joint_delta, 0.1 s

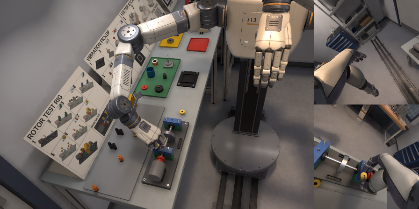R joints 86 60 -101 74 129 -65 -80, 563 -350 106, 0 0 -100, 16 99 0, 33, tips 15 22 124, 24 71 125, 7 70 125, -10 40 66, -21 39 60. L joints 108 12 -60 91 70 -115 70, 507 -7 487, 0 0 -100, -100 0 0, 96, tips 15 12 123, 21 -106 124, 4 -106 125, -13 -107 122, -28 -104 102. Torso joints 743. Base. Camera 1068 -37 948, -61 -32 -73, -30 94 -16

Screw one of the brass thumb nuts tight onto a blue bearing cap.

R491398515355505285233501t500500500i500500500m500500500r500500500l500500500 L502500501499501499499500 T499 B500500500
